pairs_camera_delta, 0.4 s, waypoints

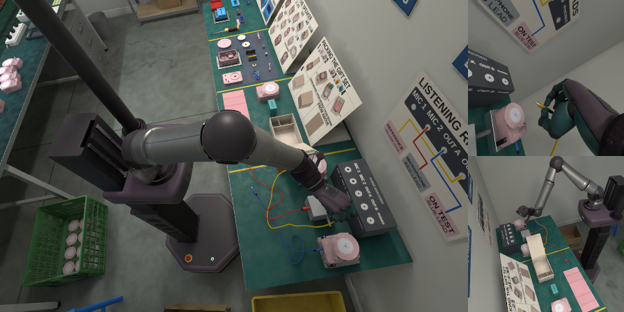R 335 199 747, 28 85 45, 70 14 -70, 0, tips 19 36 107, 19 54 108, 7 45 65, -10 42 58, -22 42 52. Base. Camera 997, -11 -49 -87

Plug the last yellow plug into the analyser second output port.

position x=+3 y=-2 z=+0 rotation rx=-0.9 ry=-0.9 rz=-0.3 thumb thumb_x=+0 thumb_y=+4 thumb_z=-2 index index_x=+1 index_y=-3 index_z=-2 middle middle_x=+0 middle_y=+0 middle_z=+0 ring ring_x=+0 ring_y=+0 ring_z=+0 little little_x=+0 little_y=+0 little_z=+0
